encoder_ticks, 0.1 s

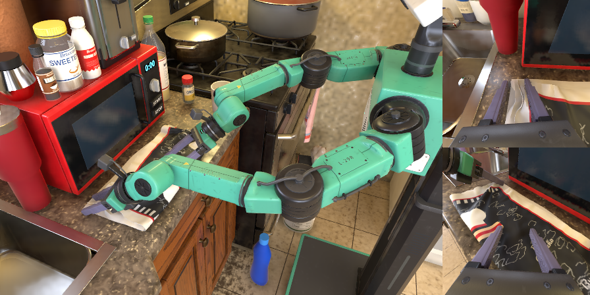R joints 89 -19 -111 31 -86 25 16, 602 264 17, 61 55 -57, 67 -75 0, 60. L joints 68 53 -68 58 64 -33 -161, 706 474 16, 80 8 -59, 14 -99 5, 36. Torso joints 709. Camera 202 842 622, 31 -72 -62, -92 -39 0
3063,1828,790,2397,1070,2329,2231,60,2820,2656,1270,2709,2781,1673,217,36,709

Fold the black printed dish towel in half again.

3059,1825,793,2388,1074,2331,2221,60,2820,2648,1269,2698,2783,1676,212,36,709
